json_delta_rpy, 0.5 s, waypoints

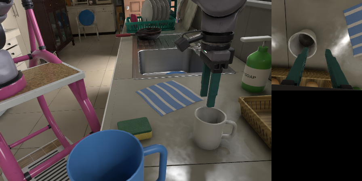R 804 276 1018, 0 0 -100, -71 71 0, 42. Camera 976 -155 1291, -63 60 -49, 72 70 -6

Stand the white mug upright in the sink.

{"arm": {"position": {"x": -0.7, "y": -2.0, "z": -56.0}, "rotation": {"roll": 0.0, "pitch": -0.6, "yaw": 0.1}}}
